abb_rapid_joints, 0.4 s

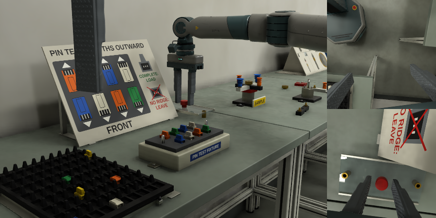R joints 94 51 -96 52 -86 89 -76, 703 -584 37, 0 0 -100, 97 -24 0, 46. L joints 8 122 14 121 129 -91 33, 368 435 286, 0 0 -100, 0 100 0, 128. Torso joints 629. Base. Camera 146 641 344, 45 -86 -24, -89 -46 0
T_ROB_R: MoveAbsJ [93.8,51.3,-95.7,51.8,-86.4,89.2,-75.5], vmax, fine, tool0;
T_ROB_R: g_MoveTo 46.3;
T_ROB_L: MoveAbsJ [7.9,122.0,14.0,121.2,128.6,-90.9,33.4], vmax, fine, tool0;
T_ROB_L: g_MoveTo 128.0;
Set_torso [628.6];
Set_base [0.0,0.0,0.0];

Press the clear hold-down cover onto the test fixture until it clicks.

T_ROB_R: MoveAbsJ [93.5,51.4,-95.7,52.1,-86.4,88.8,-75.4], vmax, fine, tool0;
Set_base [0.0,0.1,0.0];
